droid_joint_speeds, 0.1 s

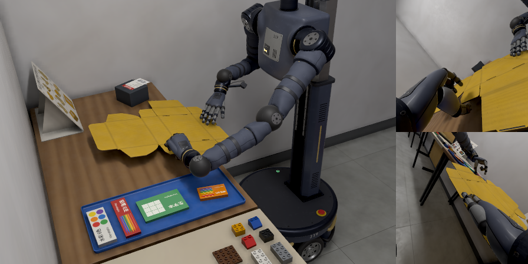R joints -23 29 -20 132 29 -48 -15, 335 -97 748, 19 18 -97, 69 67 26, 30, tips 56 104 74, 27 144 97, 4 154 102, -18 145 97, -40 121 88. L joints 52 18 -16 28 109 -93 -105, 636 164 852, 13 -74 -66, 0 67 -75, 32, tips 15 -14 125, 15 -79 125, 6 -44 74, -10 -41 66, -22 -39 59. Torso joints 656. Base. Camera 1060 1442 1733, -32 -79 -52, -91 40 -5

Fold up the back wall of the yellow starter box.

[0.00, 0.00, 0.00, 0.00, 0.01, 0.00, 0.00, 0.70, 0.000, 0.000, 0.000, 0.000, 0.000, 0.000, 0.000, 0.000, 0.000, 0.000, 0.000, 0.000, 0.000, 0.000, 0.000, -0.07, -0.07, 0.00, 0.08, -0.03, 0.09, 0.01, 0.67, 0.000, 0.000, 0.000, 0.000, 0.000, 0.000, 0.000, 0.000, 0.000, 0.000, 0.000, 0.000, 0.000, 0.000, 0.000, 0.000, 0.000, 0.000, 0.00]
